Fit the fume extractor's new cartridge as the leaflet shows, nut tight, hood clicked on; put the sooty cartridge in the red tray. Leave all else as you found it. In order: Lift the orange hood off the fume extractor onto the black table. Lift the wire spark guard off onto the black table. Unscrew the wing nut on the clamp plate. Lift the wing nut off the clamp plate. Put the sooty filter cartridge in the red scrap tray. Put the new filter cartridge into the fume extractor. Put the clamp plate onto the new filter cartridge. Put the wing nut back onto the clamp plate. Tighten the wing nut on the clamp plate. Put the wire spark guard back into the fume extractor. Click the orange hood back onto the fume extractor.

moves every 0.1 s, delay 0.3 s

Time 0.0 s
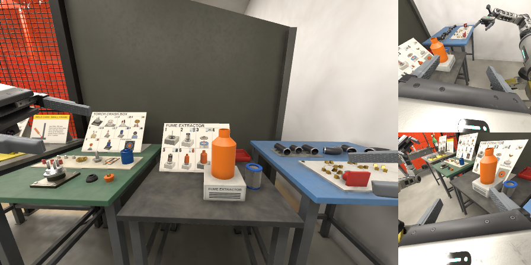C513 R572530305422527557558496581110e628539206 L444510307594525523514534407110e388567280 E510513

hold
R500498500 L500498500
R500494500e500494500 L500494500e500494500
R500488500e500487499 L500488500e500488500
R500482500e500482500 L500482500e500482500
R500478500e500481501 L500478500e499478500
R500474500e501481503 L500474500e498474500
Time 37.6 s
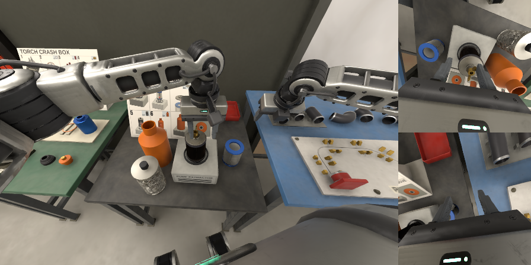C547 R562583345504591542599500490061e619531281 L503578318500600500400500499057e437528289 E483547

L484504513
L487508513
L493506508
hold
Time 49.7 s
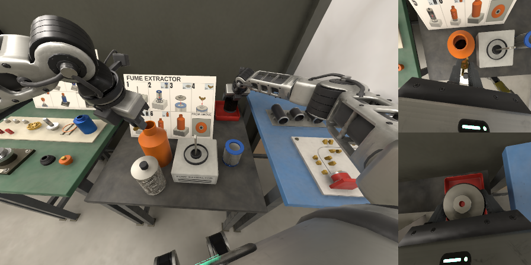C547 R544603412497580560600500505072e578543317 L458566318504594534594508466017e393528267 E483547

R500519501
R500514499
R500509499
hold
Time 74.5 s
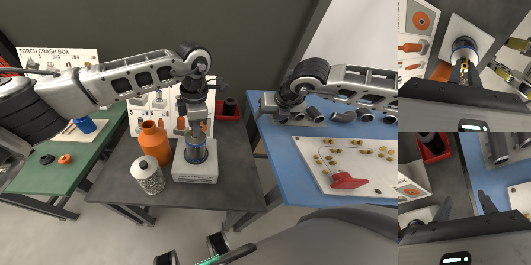C547 R562582345504591542600500490061e619531281 L497579324500600500519500402017e434531289 E483547

hold
L500500501500500501516
L499496506
L497493510500500500500
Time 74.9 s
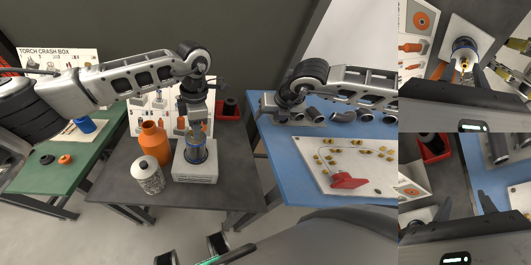C547 R562582345504591542600500490061e619531281 L497579324500600500519500402040e434531289 E483547

L488494508500496499500
L480498505500492500500
L479500507500490500500
L484500512500490500500
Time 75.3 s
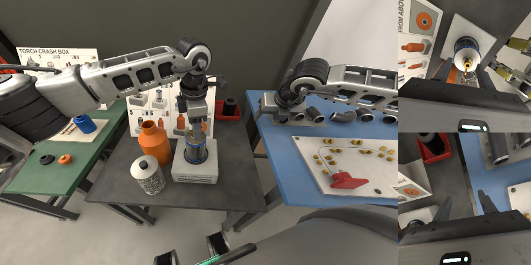C547 R562582345504591542600500490061e619531281 L496577326500600500520500402056e433529289 E483547

L493500516500490500500
L500500518500489500500
L509500516500489500500
L515500513500490500500
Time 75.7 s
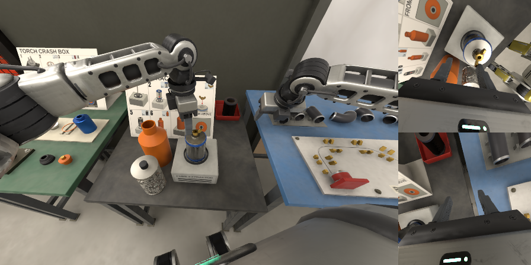C547 R562582345504591542600500490061e619531281 L488577330500600500533500406056e430529288 E483547

L519500506501490500500
L520500500501490500500
L516501491500490500500
L510501485500490500500
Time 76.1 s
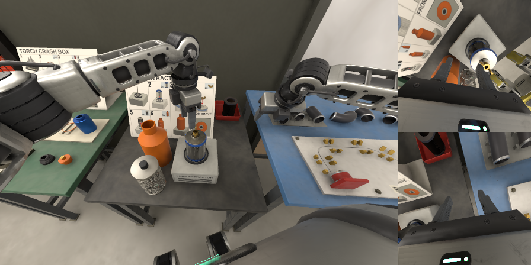C547 R562582345504591542599500490061e619531281 L492577336500600499547499412056e439529289 E483547

L502501480500489500500
L495500478500489500500
L487500479500490500500e475506497
L481500482500490500500
